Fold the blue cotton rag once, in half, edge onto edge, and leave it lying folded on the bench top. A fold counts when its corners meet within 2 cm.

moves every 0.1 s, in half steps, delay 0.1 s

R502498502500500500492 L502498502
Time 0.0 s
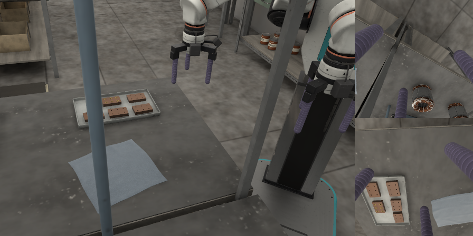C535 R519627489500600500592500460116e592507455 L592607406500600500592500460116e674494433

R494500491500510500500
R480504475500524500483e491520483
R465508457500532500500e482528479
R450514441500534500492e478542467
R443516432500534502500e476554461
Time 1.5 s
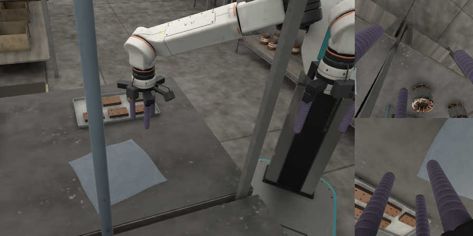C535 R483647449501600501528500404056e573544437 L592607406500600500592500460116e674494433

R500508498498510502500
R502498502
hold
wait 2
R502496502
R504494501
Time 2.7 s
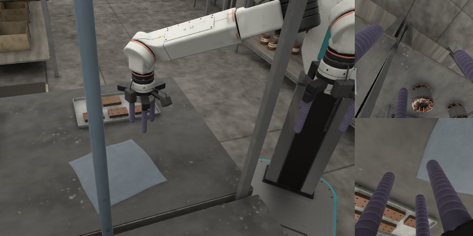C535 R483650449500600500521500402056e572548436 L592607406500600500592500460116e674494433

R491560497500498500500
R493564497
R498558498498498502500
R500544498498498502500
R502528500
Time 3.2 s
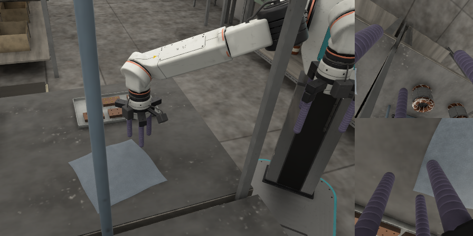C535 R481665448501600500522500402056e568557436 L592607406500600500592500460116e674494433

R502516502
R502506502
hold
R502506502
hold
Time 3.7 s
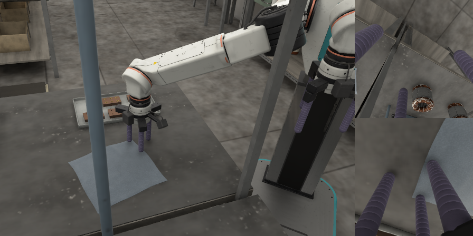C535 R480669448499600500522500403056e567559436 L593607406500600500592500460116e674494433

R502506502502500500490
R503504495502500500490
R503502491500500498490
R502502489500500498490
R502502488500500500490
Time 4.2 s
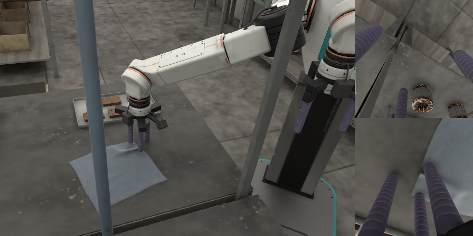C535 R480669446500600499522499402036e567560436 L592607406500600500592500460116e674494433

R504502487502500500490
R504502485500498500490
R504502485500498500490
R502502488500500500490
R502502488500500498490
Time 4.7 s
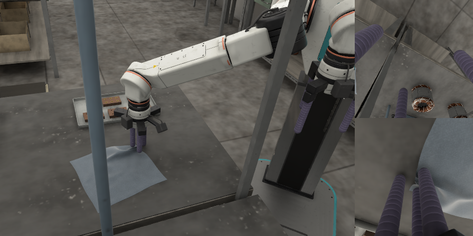C535 R480669442499600500523500403019e568560435 L592607406500600500592500460116e674494433

R503502491500500498492
R503500495500500500493
R504496499500498500500
R506482497500488500500
R507466495502476502500
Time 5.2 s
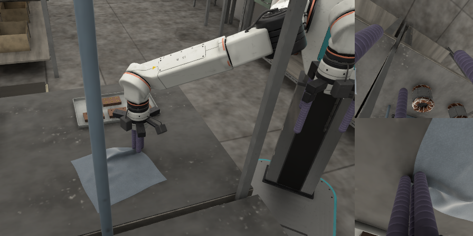C535 R480668440500600500527500404009e569560435 L592607406500600500592500460116e674494433

R509460491502470502500
R510466486502470500495e505472503
R511474482502470500491
R515478477502470500500
R516484475502470502500
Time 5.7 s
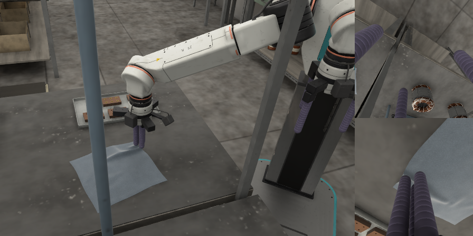C535 R482660437499600501551502414008e571553435 L592607406500600500592500460116e674494433

R516488475500472502500
R512492484500482500500
hold
hold
hold
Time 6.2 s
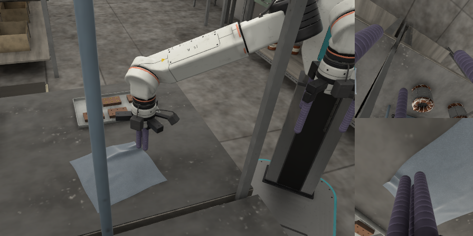C535 R484658432499600502564502424008e574551435 L592607406500600500592500460116e674494433

hold
hold
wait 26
R490498516500494500514
R479498532498488500528
R471502545498488498500
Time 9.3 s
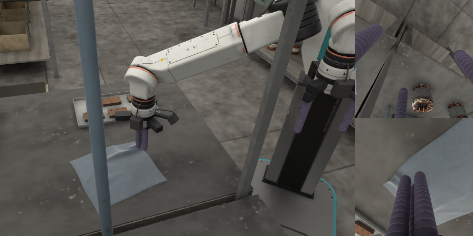C535 R483659435499600502567502426012e571550436 L592607406500600500592500460116e674494433

R468508552498488498533
R469520548498486500500
R474530539500486500511
R486534525500490500500
R494532515500494500500
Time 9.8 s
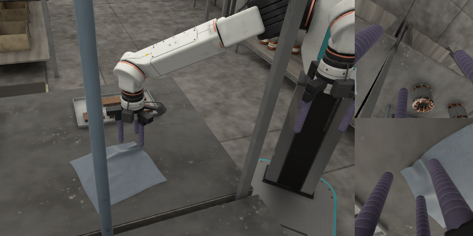C535 R475663446500600500575500434064e561551440 L592607406500600500592500460116e674494433

R499522506
R500512502498498500500
R502504502
hold
hold
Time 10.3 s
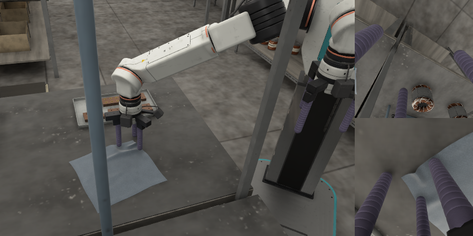C535 R474669447500600499577500436064e558554441 L593607406500600500592500460116e674494433

R508504499502500500490
R511504494502500500490
R515504492502500500490
R517504491
R517504491
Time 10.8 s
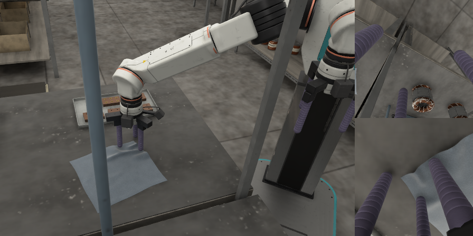C535 R475669446500600500577500436064e560554440 L592607406500600500592500460116e674494433

R515504492e508502497
R515504494500502500490e506502497
R515504494500502500490e508502497
R514504496502500500490e508504497
R512504496502500500490e507510495
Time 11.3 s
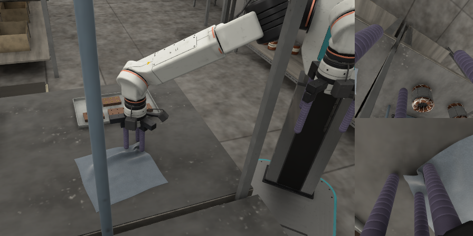C535 R478669444500600499577500436043e562553439 L592607406500600500592500460116e674494433

R508502499500500500490
R506496499500498500490
R506474497502488500490
R508448489500474500490
R511442478500468500493
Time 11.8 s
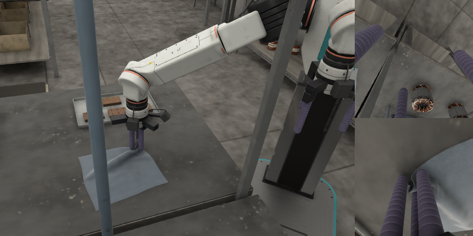C535 R479667443500600500580500439013e563551439 L592608406500600500592500460116e674494433

R515454469500468500493
R518468459500470500500
R517480455500472500500
R512490472502482500500
hold
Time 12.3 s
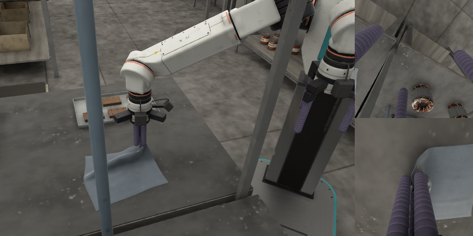C535 R483656432500600500594500467009e569544438 L592607406500600500592500460116e674494433

hold
R502498502498500500500
hold
hold
R516498489500490500500
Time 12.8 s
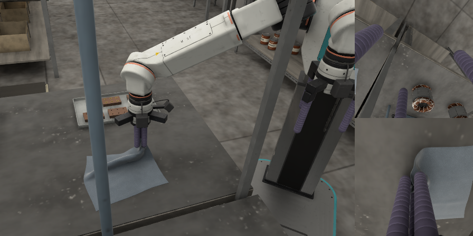C535 R483656432500600500595500468009e569544439 L592607406500600500592500460116e674494433

R530500475500478500500
R534504470500474500500
R532510473500474500500
R529516477500472500500e508500499
R525520482500470500500
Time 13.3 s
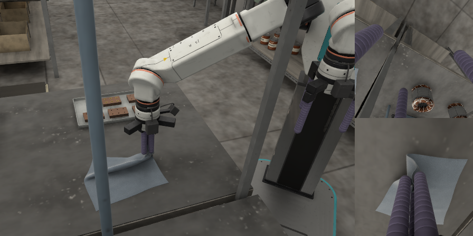C535 R490658425500600500599500489008e573543437 L592607406500600500592500460116e674494433

R518524487500470500500
R513524490500472500517
R508512497500484500500
hold
hold
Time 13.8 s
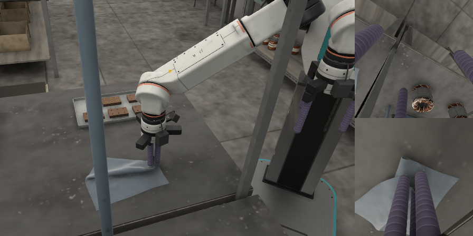C535 R493664422500600500599499511026e573544437 L592607406500600500592500460116e674494433

R502496500498500502510
R502492500
R502484502500500500500
R502480502
R502478502
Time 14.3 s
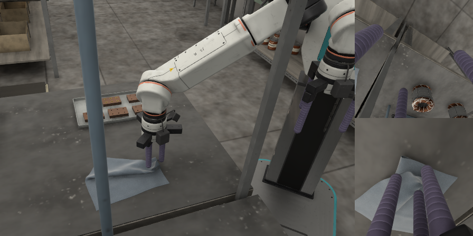C535 R493662422500600500599500511036e573543437 L592607406500600500592500460116e674494433

R502464502
R502450502
R502464502
hold
hold
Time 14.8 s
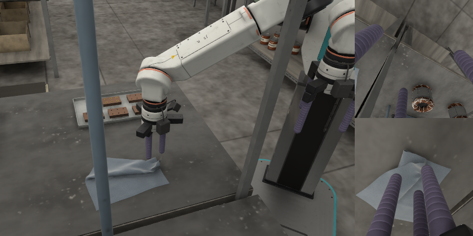C535 R493654422500600500599500511036e576538438 L592607406500600500592500460116e674494433

hold
hold
R504496501
hold
R504496501
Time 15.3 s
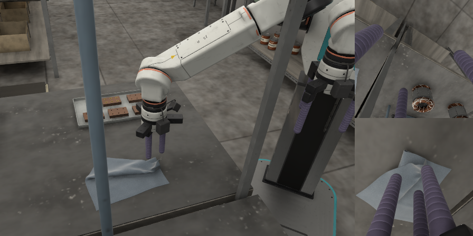C535 R493654422500600500599500511036e576538438 L592607406500600500592500460116e674494433

hold
hold
R486484500500498500504
R464472502500496500508
R438476502500496500500
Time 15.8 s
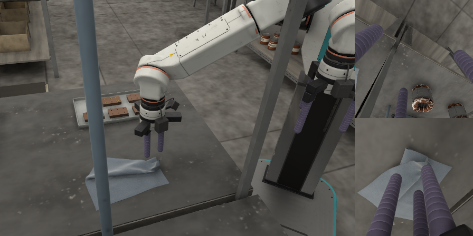C535 R489651422500600500599500512036e573538439 L592607406500600500592500460116e674494433

R417488503500496500512e424524518
R410496504e417532524
R410500504500496500504
R415500502
R421500503498496502504e436562520
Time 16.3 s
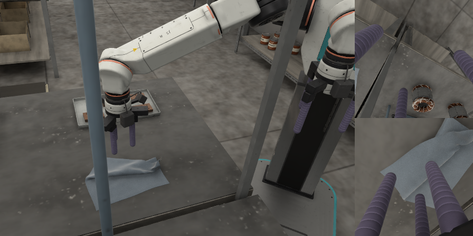C535 R467650423501600501599499516052e556544444 L592607406500600500592500460116e674494433

R438502502e448560518
R456502501498496502500
R478498502
hold
hold
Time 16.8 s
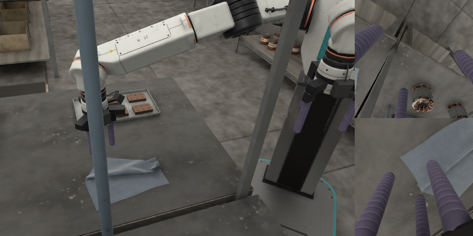C535 R453651424501600500598499518056e543555449 L592607406500600500592500460116e674494433

hold
hold
R502498500
R502500500
hold
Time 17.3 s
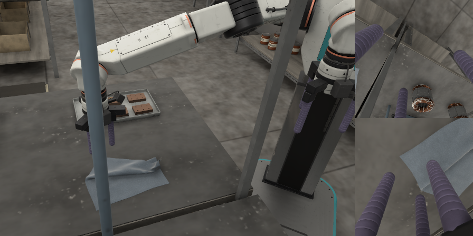C535 R453651423500600500598500518056e544555449 L592607406500600500592500460116e674494433

hold
hold
R523494504500506500491
R546494509500514500482
R567492512500516500500
R581492513500516500475
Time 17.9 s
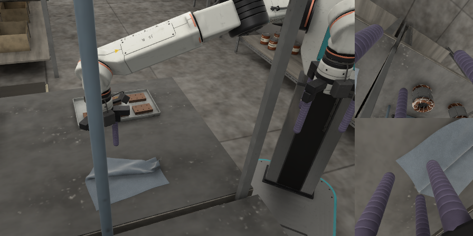C535 R460651424500600500599500511044e552550445 L592607406500600500592500460116e674494433

R586496517500516500500
R584500517500514500491e565472477
R579502516502514500500e560478482
R573502513502516498491
R558500511502516498500
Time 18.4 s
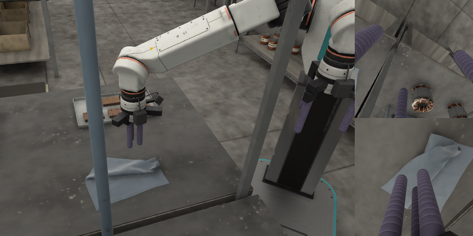C535 R480651427499600499600501498020e568542439 L592607406500600500592500460116e674494433

R542500507502514500500
R523500504500508500500
hold
hold
hold
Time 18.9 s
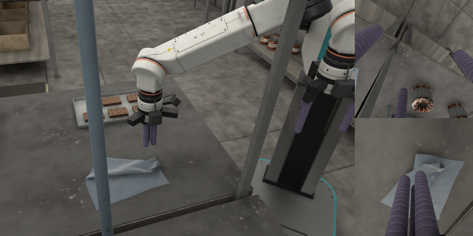C535 R489652429499600500599501488010e576541437 L592607406500600500592500460116e674494433

hold
R507512503500506500500
R511530504500514500500
R511544504500516500500
R509548505500514500500
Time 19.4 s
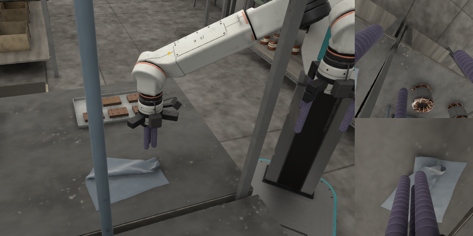C535 R490656429500600500598500482010e576545436 L592607406500600500592500460116e674494433

R507542505500514500500
R505534503500514500500
R504524501
R504514499498504502500
R503504493
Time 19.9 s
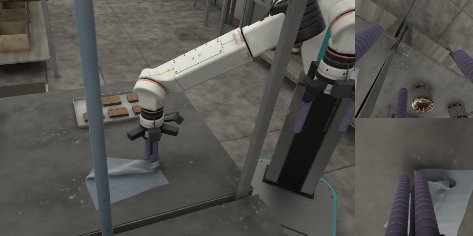C535 R491667430500600500596500472010e575551435 L592607406500600500592500460116e674494433

R506500487
R506498485500500500500
R506496487
R504496489498500498500
R504498489494500499500
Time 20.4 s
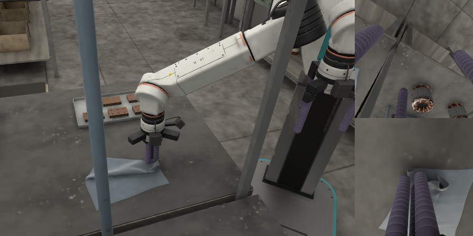C535 R492667426500600500596500471010e576552434 L592607406500600500592500460116e674494433

R504498489488500498500
R505498491483500497500
R505500493481500495500
R505500493483500495516
R507498491494492499500
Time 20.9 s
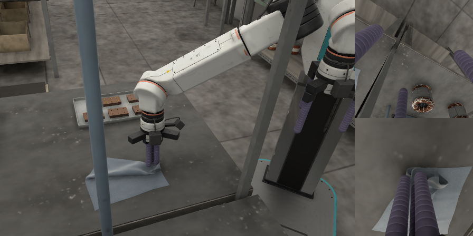C535 R493668424503599488596494471010e572549436 L592607406500600500592500460116e674494433

R509498491507486503530
R511500490511482504500
R511502490507478503514
R513500490502478502500
R515500492502478500517e498500500
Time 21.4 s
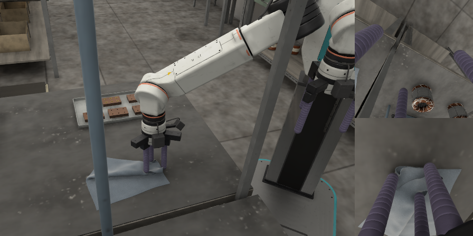C535 R494668420503600491599495486055e574549435 L593607406500600500592500460116e674494433

R518500489504476501500e502498500
R518500489504474501518e506504497
R522500488502472502500e510504496
R521500493502472502518e508498499
R523500494500472500500
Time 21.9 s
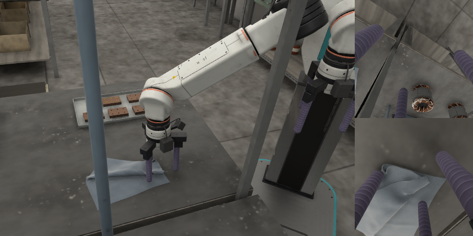C535 R498668417504600495600497508088e576548435 L592607406500600500592500460116e674494433

R524500496500472500511
R528498498500472500500
R526498500500474500500
R516498499498484498500
hold
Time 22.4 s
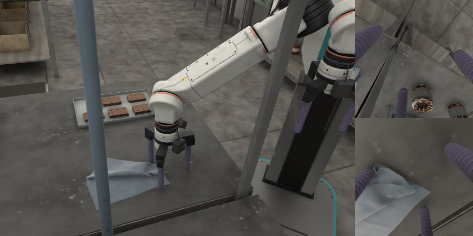C535 R505668416504600497594497535115e579544435 L592607406500600500592500460116e674494433

hold
hold
R502488500
R504474499
R502458502
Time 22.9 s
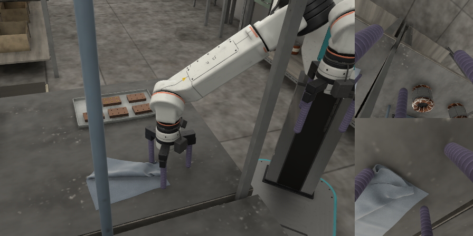C535 R505667416505600496593497536115e579544435 L592607406500600500592500460116e674494433

R500446502500502500491
R490444504502506502500
R475452506502508502481
R445462511502510502500
R422472517502512502491
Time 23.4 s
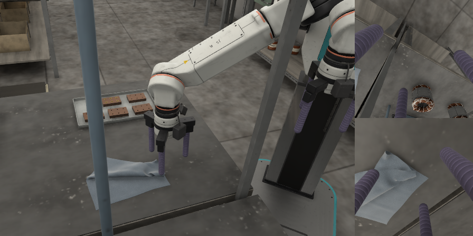C535 R502654416504600497595498532096e581538437 L593607406500600500592500460116e674494433

R412482518502512502500
R410488519500510502490
R410494521500510502500e422532519
R412496518501512504491e423532523
R414500518501512504500
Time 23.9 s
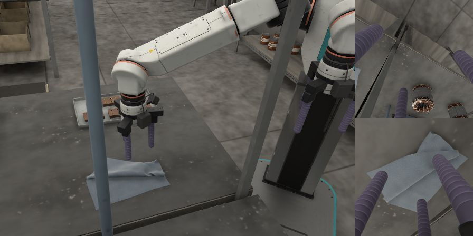C535 R478650421503600498598498522077e563543441 L592607406500600500592500460116e674494433

R419502515501510504490
R437502514503510504500
R457500509501510504500
R479498505500506502500
hold
